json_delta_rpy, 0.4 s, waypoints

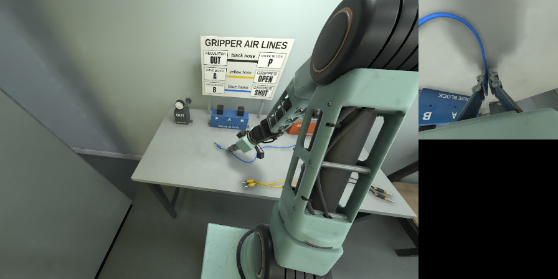R 467 103 25, 26 45 -85, -86 50 0, 3. Base. Camera -1 146 607, 67 10 -74, 14 -99 0

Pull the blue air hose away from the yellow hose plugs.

{"arm": {"position": {"x": -0.3, "y": 0.0, "z": 0.0}, "rotation": {"roll": -0.1, "pitch": 0.0, "yaw": 0.0}, "grip": 0.32}, "base": {"forward": 0.1, "left": 0.0, "turn_left": 0.0}}
